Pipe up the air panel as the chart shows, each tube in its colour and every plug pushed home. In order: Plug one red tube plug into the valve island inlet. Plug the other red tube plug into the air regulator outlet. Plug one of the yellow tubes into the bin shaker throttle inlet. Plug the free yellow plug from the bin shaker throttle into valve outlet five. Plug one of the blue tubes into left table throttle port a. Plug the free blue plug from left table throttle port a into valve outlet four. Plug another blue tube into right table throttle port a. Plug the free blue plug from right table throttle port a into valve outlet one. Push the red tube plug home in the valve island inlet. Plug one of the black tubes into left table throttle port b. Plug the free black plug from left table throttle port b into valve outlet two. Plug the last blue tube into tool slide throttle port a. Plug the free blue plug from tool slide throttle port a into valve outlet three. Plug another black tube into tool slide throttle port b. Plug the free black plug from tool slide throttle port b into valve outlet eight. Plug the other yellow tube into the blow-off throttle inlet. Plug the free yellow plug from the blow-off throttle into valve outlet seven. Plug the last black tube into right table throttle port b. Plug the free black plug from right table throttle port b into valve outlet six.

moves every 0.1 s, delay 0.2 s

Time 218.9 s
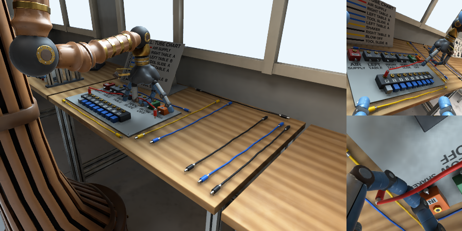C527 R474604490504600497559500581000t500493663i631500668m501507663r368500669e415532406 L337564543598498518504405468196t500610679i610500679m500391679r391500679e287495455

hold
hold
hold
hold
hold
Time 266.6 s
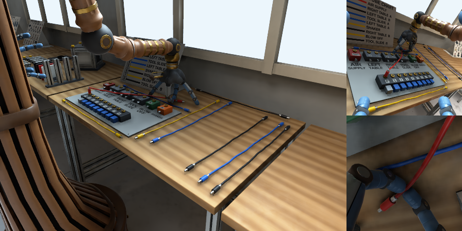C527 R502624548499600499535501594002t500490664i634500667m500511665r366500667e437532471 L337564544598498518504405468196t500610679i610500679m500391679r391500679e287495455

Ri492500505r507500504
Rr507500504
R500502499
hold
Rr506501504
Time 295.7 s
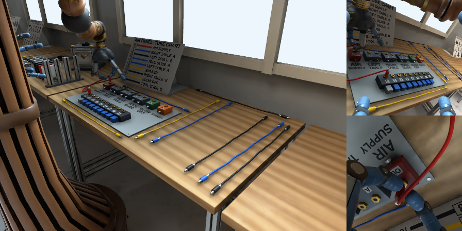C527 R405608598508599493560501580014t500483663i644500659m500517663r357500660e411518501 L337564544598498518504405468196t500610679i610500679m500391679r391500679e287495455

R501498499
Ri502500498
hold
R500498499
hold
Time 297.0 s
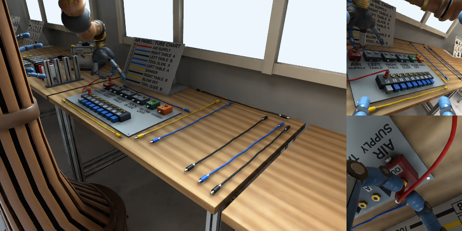C527 R405607598508599494560501580013t500484663i644500659m500516663r354500658e411518501 L337564544598498518504405468196t500610679i610500679m500391679r391500679e287495455

R501493498
R501492499
R501492499
R500493499
R500495499
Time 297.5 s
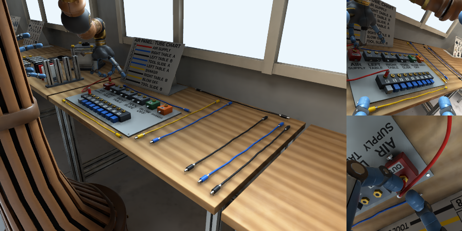C527 R405604598508600494560500580013t500484663i644500659m500516663r354500658e411519500 L337564544598498518504405468196t500610679i610500679m500391679r391500679e287495455

hold
hold
hold
R502499499501499501500t500505500i502500498m500495500
R503499498501498502500
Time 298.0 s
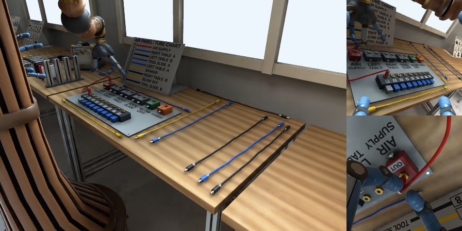C527 R405602598508599494560501580013t500484663i644500659m500516663r354500658e411519500 L337564544598498518504405468196t500610679i610500679m500391679r391500679e287495455

R505499498502498503500t500505500
R506498498503498503500t500505500m500495500
R507499497503497504500t500505500m500495500
R507499497502497504500t500504500m500495500
R505499498502498503500t500501499m500498498
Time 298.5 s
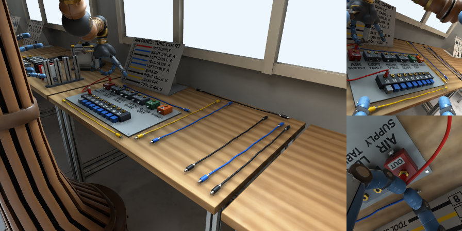C527 R407602597504600497557500582000t500491663i643500660m500510663r354500658e412521497 L337564544598498518504405468196t500610679i610500679m500391679r391500679e287495455

R503500498501498502500t500503497i499500500m500494496r504500504
Rt500504497i495500504m500494495r507500506
Ri493500505r508500506
Ri495500504r508500506
Ri498500502r508500506
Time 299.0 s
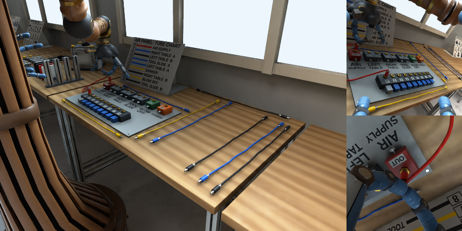C527 R409602597499600499554501584000t500493663i637500665m500508663r359500661e414523494 L337564544598498518504405468196t500610679i610500679m500391679r391500679e287495455

Rr508500505
R500500499i500501500r508500505
R500501499i499500500r508500505
R500502499r507500504
R501502499i499500501r506500504
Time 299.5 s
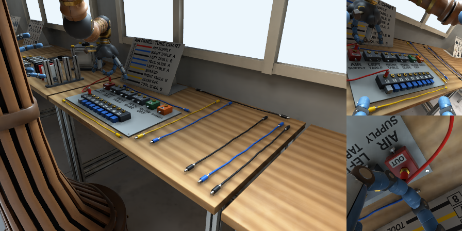C527 R409602597500600499554501584000t500493663i633500668m500508663r371500669e414523494 L337564544598498518504405468196t500610679i610500679m500391679r391500679e287495455

R501502499i495500503r505500503
R500503499
R500504498i497500501
R501504498i498500501
R501505498i497500502
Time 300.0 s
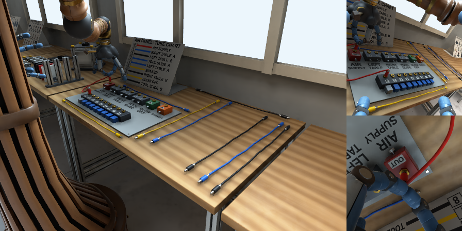C527 R409603597500600499554501584000t500493662i627500672m500508662r378500674e414523494 L337564543598498518504405468196t500610679i610500679m500391679r391500679e287495455

R501506498i495500503
R501506498i496500502
R501506497i499500500
R501507497i499500500
Ri499500500
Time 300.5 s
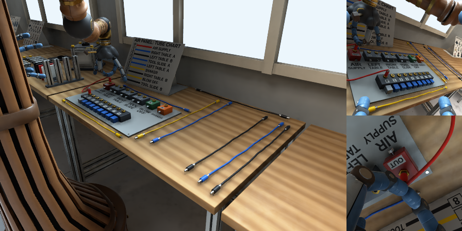C527 R409604597500600500554500584000t500494661i622500674m500508662r378500674e414523494 L337564543598498518504405468196t500610679i610500679m500391679r391500679e287495455

hold
hold
R501505498
hold
R501505498
hold
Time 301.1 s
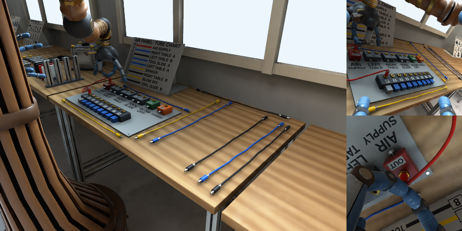C527 R409605597500600500554501584000t500494661i621500674m500508661r378500674e414523494 L337564543598498518504405468196t500610679i610500679m500391679r391500679e287495455

R501506497
hold
R502506497
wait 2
R501500497
R501493497
R501488498
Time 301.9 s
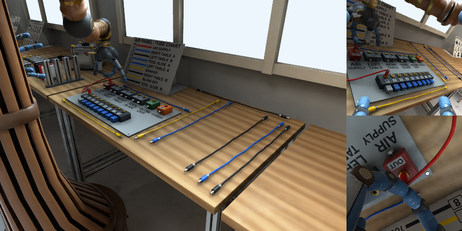C527 R409605597500600500554500584000t500494661i621500674m500508661r378500674e414523494 L337564543598498518504405468196t500610679i610500679m500391679r391500679e287495455

R501485499
R500490499
R500496499
hold
hold
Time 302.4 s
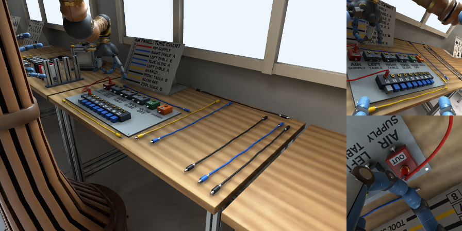C527 R409600597499600500554501584000t500493663i621500674m500509663r378500674e415523493 L337564544598498518504405468196t500610679i610500679m500391679r391500679e287495455

R504491492500499500500
R507481483500498500500t500499499i506500497m500498498r494500497
R511475474500496500500t500493500i515500491m500505500r484500490
R514474468500495500500t500489500i516500490m500510500r481500488
R516481464500493500500t500490501i516500489r484500489
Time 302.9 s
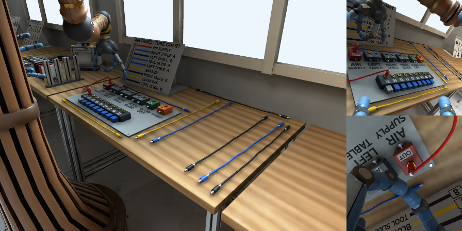C527 R411594592500600500552500586000t500492663i624500673m500509662r376500673e415525490 L337564544598498518504405468196t500610679i610500679m500391679r391500679e287495455

R518491462499492500500i513500490r488500491
R520497461499491500500t500498500
R521498461499491500500
R522498459499491500500
R523498457499491500500
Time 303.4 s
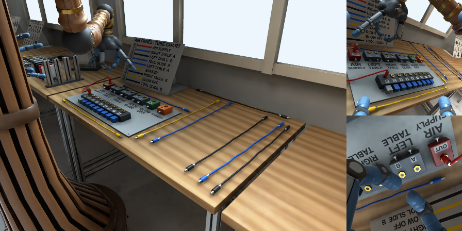C527 R420587573499600501539500592017t500481663i645500659m500518663r355500659e420533472 L337564543598498518504405468196t500610679i610500679m500391679r391500679e287495455

R524498455499491500500
R524498454499491500500
R524499455499491499500
R524499457499491499500
R524499457499491500500
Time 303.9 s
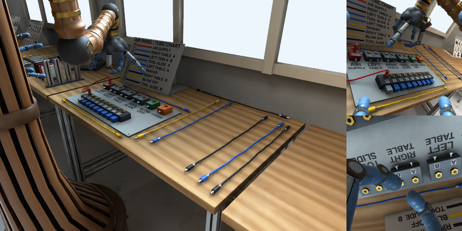C527 R433586549499600501523500597017t500482663i646500658m500518663r354500657e424537450 L337564543598498518504405468196t500610679i610500679m500391679r391500679e287495455

R525500457499491500500e507499462
R524501456499490500500
R522501457499490500500
R522503457499490500500
R522505458499489500500
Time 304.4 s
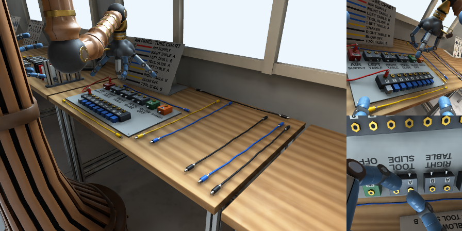C527 R445585526499600500504500600017t500482663i646500658m500518663r354500657e427537428 L337564543598498518504405468196t500610679i610500679m500391679r391500679e287495455

R523507456500489499500
R523509454500490500500
R524511454499490500500e506485456
R523511455499489500500
R522513457500489500500
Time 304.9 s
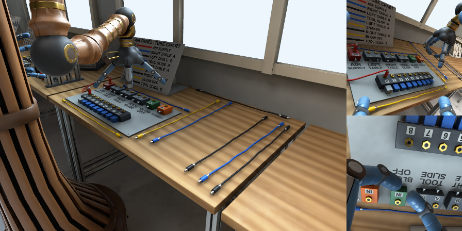C527 R457589502499600500484500599017t500482663i646500658m500518663r354500657e428532405 L337564543598498518504405468196t500610679i610500679m500391679r391500679e287495455

R521515458500489500500
R520517461500489499500
R518518464500489499500
R515518469500490500500
R514518474500491500500e509486479
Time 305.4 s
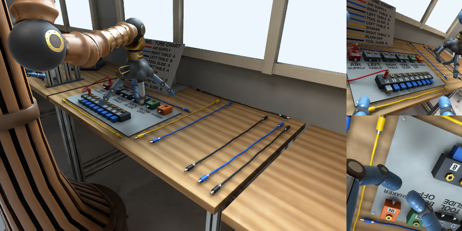C527 R469597479500600500463500593017t500482663i646500658m500518663r354500657e430523384 L337564543598498518504405468196t500610679i610500679m500391679r391500679e287495455

R512523478500492500500
R511528481500493500500
R509529485500494500500
R506526490500494499500
R503522496
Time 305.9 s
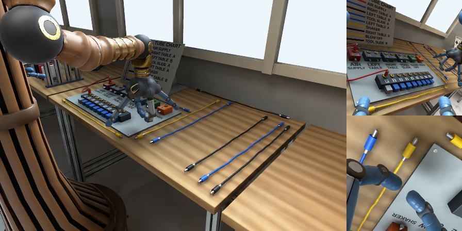C527 R475610465500600499448501586017t500482663i646500658m500518663r354500657e434516374 L337564543598498518504405468196t500610679i610500679m500391679r391500679e287495455

R501518500
R500515502500500500500
R500512502
R500508501
R500505500
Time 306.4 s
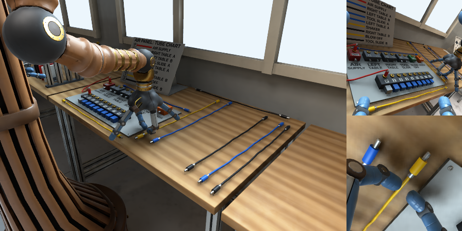C527 R477621464500600499445501583017t500482663i646500658m500518663r354500657e435516375 L337564543598498518504405468196t500610679i610500679m500391679r391500679e287495455

hold
R500500501
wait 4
R500500502
hold
hold
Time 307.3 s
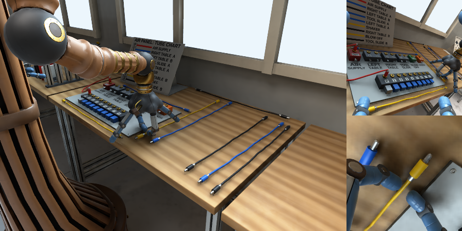C527 R477623464500600499445501583017t500482663i646500658m500518663r354500657e435517376 L337564543598498518504405468196t500610679i610500679m500391679r391500679e287495455

hold
R501501500
R502503500
R501503500
R500503501
hold
Rm500501501
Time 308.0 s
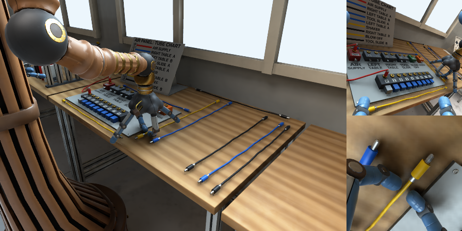C527 R477624464500600499445501583017t500482663i646500658m500518662r354500657e435517376 L337564543598498518504405468196t500610679i610500679m500391679r391500679e287495455

Rm500502502
hold
Rt500503500m500499502
R500502500t500505500m500497501
Rm500496501
Rt500505500m500496501
Rt500505500m500496501
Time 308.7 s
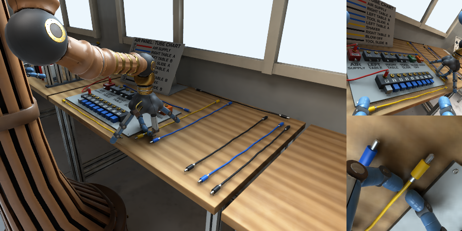C527 R477624464500600500445500583011t500485663i646500658m500515662r354500657e435517376 L337564543598498518504405468196t500610679i610500679m500391679r391500679e287495455

Rt500505500m500496501
Rt500505500m500495500
Rt500505500m500495500
Rt500501499m501499499
Rt500504496i498500501m501495496r502500502
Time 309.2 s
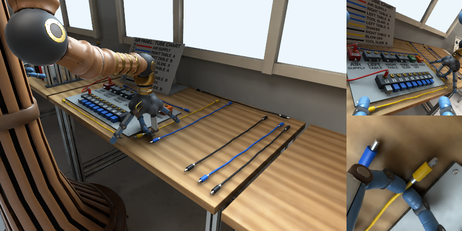C527 R477624464500600500445500583001t500490664i646500658m499511664r354500657e435517377 L337564543598498518504405468196t500610679i610500679m500391679r391500679e287495455

Rt500506495i493500506m501492494r508500506
Ri492500506
Ri492500506r508500506
Ri492500506r508500506
R500499500i492500505r508500505
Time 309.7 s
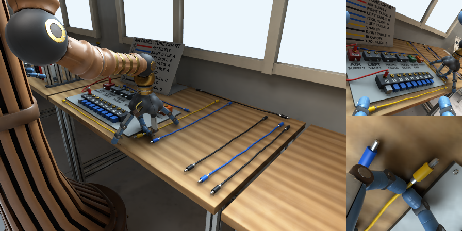C527 R477624464500600500445500583000t500491664i639500663m500510664r361500663e435517377 L337564543598498518504405468196t500610679i610500679m500391679r391500679e287495455

R500497500i492500505r508500505
R500495501i492500505r508500505
R500494501i493500504
R501492501i494500504r505500503
R501491501i494500503r506500503
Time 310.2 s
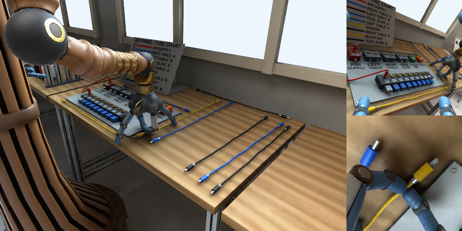C527 R477622464500600499445501583000t500491664i628500670m500510664r372500670e435517376 L337564543598498518504405468196t500610679i610500679m500391679r391500679e287495455

R500491500r505500503
R499491500
R499490500
R499490501
R500489501
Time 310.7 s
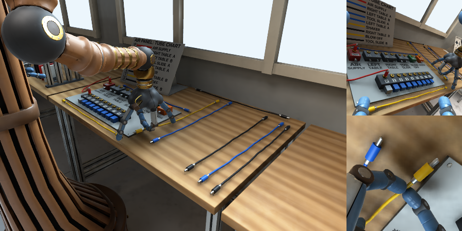C527 R477618464500600499445501583000t500491664i621500674m500510664r378500674e435516375 L337564543598498518504405468196t500610679i610500679m500391679r391500679e287495455

R500489501
R500488501
R500488501
R500490500
R500493500
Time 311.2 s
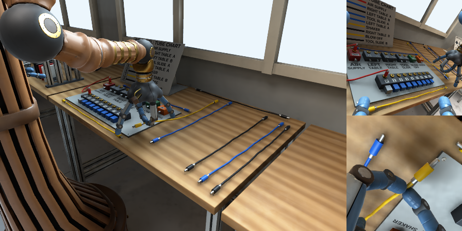C527 R477611464500600499445501583000t500491664i621500674m500510664r379500674e435515373 L337564543598498518504405468196t500610679i610500679m500391679r391500679e287495455

R501496501
hold
R500500501
hold
hold
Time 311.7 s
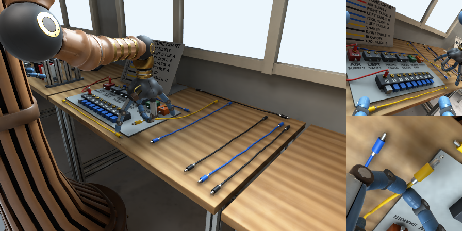C527 R477609464500600499445501583000t500491664i621500674m500510664r379500674e435515372 L337564543598498518504405468196t500610679i610500679m500391679r391500679e287495455

hold
hold
R500506500
R500513500
R500518501
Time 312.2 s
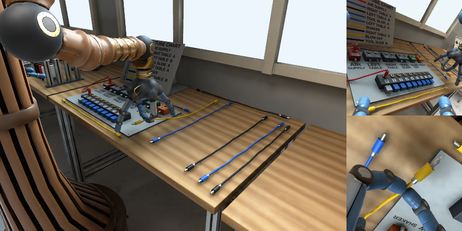C527 R477609464500600499445501583000t500491664i621500674m500510664r379500674e435515372 L337564543598498518504405468196t500610679i610500679m500391679r391500679e287495455

R499520502e503503504
R499519501
R501516501
R501512501
R501509501
